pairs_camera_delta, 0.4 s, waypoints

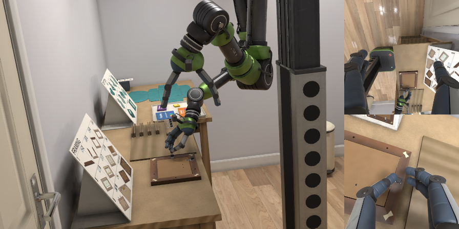R -3 140 1832, -58 81 12, -40 -41 82, 16, tips 0 -17 145, 12 15 147, -12 16 146. L 51 -36 1214, 9 96 26, -99 6 10, 126, tips 0 75 145, 12 -74 147, -12 -74 147. Base. Camera 1502, -11 -95 -28

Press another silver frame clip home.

R: position x=-4 y=+0 z=+5 rotation rx=+4.2 ry=-0.2 rz=-16.1 thumb thumb_x=+0 thumb_y=+0 thumb_z=+0 index index_x=+0 index_y=+0 index_z=+0 middle middle_x=+0 middle_y=+0 middle_z=+0 | L: position x=+0 y=+0 z=+0 | base forward=+0 left=+0 turn_left=+0.0
